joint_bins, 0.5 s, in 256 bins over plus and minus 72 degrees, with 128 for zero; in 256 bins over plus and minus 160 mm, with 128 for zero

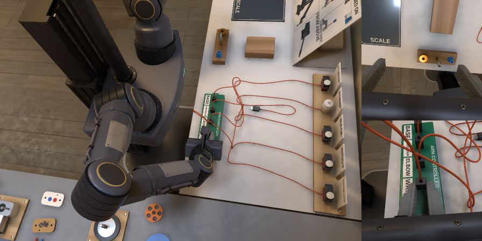R joints 62 40 35 127 3 34 -125, 303 -179 61, -1 74 -67, 100 1 0, 15. L joints 3 3 -1 104 -21 73 3, 379 305 281, 0 0 -100, 0 -100 0, 110. Torso joints 530. Base. Camera 421 -554 1009, -21 40 -89, 97 17 -15

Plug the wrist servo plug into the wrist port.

128 130 127 127 127 127 128 0 128 128 128 128 128 128 128 255 128 128 128 128
